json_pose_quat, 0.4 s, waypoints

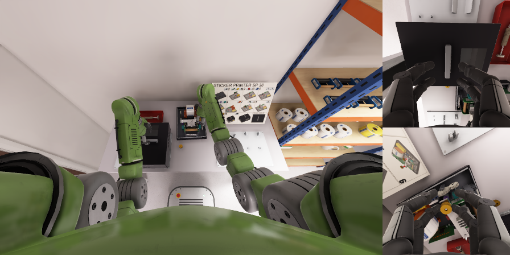R 568 -72 113, 0 0 -100, -92 40 0, 32, tips 18 -24 147, 18 24 147, -18 17 148, -18 -19 149. L 408 253 187, 0 0 -100, 100 0 0, 46, tips 18 31 147, 18 -31 147, -18 -31 146, -18 31 147. Base. Head 0 60. Camera 99 1 827, 50 0 -87, 0 -100 0
{"right": {"position": [0.568, -0.072, 0.113], "rotation": [0.000, 0.546, -0.838, 0.001], "gripper": 0.032, "thumb": [0.018, -0.024, 0.147], "index": [0.018, 0.024, 0.147], "middle": [-0.018, 0.017, 0.148], "ring": [-0.018, -0.019, 0.149]}, "left": {"position": [0.408, 0.253, 0.187], "rotation": [0.001, 0.706, 0.709, 0.001], "gripper": 0.046, "thumb": [0.018, 0.031, 0.147], "index": [0.018, -0.031, 0.147], "middle": [-0.018, -0.031, 0.146], "ring": [-0.018, 0.031, 0.147]}, "base": [0.000, 0.000, 0.000], "head": [0.002, 1.048]}

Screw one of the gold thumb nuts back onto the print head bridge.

{"right": {"position": [0.565, -0.069, 0.113], "rotation": [0.001, 0.410, -0.912, 0.001], "thumb": [0.018, -0.025, 0.147], "index": [0.018, 0.025, 0.147], "middle": [-0.018, 0.004, 0.143], "ring": [-0.018, -0.009, 0.146]}, "left": {"position": [0.409, 0.253, 0.187], "thumb": [0.018, 0.030, 0.147], "index": [0.018, -0.031, 0.146], "middle": [-0.018, -0.032, 0.146], "ring": [-0.018, 0.032, 0.147]}}
